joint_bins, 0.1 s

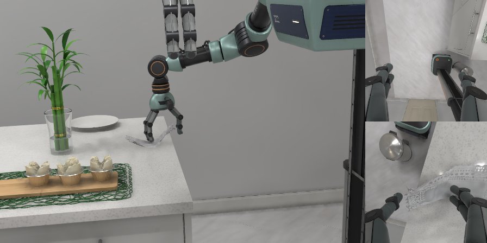R joints -6 53 79 53 -80 -30, 369 -571 941, -4 -1 -100, 93 36 -5, 96, tips 0 -57 146, 12 56 147, -12 56 147. L joints -6 142 117 -43 63 -71, 411 361 1343, 0 0 -100, 0 -100 0, 126, tips 0 75 145, 12 -74 147, -12 -74 147. Torso joints 906. Camera 485 1097 1415, -10 -96 -25, -99 12 -4

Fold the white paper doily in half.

130 126 125 126 128 126 211 128 128 128 128 128 128 128 128 128 128 128 128 128 128 128 255 128 128 128 128 128 128 128 128 128 128
